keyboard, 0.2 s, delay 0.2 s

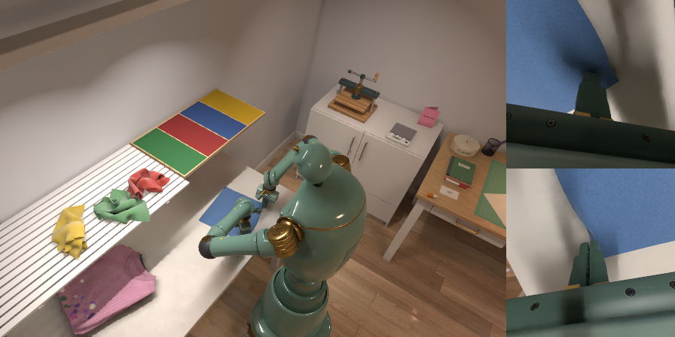R 177 1495 1230, -7 100 -2, -88 -6 48, 1. L 61 1499 1048, 0 100 0, 28 0 -96, 0. Base. Camera 2302, 5 70 71, 100 -8 0

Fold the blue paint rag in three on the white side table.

L> f7 s1 z61
